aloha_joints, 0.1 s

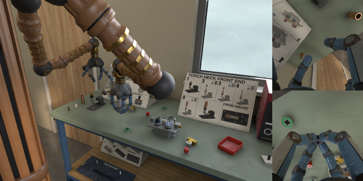R joints 25 44 -100 104 42 -92 38, 467 80 90, 1 1 -100, 72 69 2, 15, tips 0 -17 179, 18 0 179, 0 18 180, -17 0 178. L joints 85 31 -69 102 32 -111 20, 539 547 165, 0 0 -100, -90 -44 0, 51, tips 0 35 179, 145 0 158, 0 -35 179, -145 0 158. Torso joints 581. Base. Camera -91 -793 606, 57 74 -35, 79 -61 -1
[1.480, 0.547, -1.210, 1.786, 0.550, -1.936, 0.345, 0.26, 0.000, 0.035, 0.179, 0.145, 0.000, 0.158, 0.000, -0.035, 0.179, -0.145, 0.000, 0.158, 0.435, 0.765, -1.748, 1.815, 0.737, -1.609, 0.670, 0.08, 0.000, -0.017, 0.179, 0.018, 0.000, 0.179, 0.000, 0.018, 0.180, -0.017, 0.000, 0.178, 0.581, 0.000, 0.000, 0.000]

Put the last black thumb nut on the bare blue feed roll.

[1.481, 0.547, -1.211, 1.784, 0.549, -1.934, 0.343, 0.26, 0.000, 0.035, 0.179, 0.146, 0.000, 0.158, 0.000, -0.035, 0.179, -0.146, 0.000, 0.158, 0.545, 0.886, -1.829, 1.868, 0.841, -1.563, 0.332, 0.00, 0.000, -0.003, 0.172, 0.000, 0.000, 0.169, 0.000, -0.003, 0.168, 0.000, 0.000, 0.168, 0.582, 0.000, 0.000, 0.000]
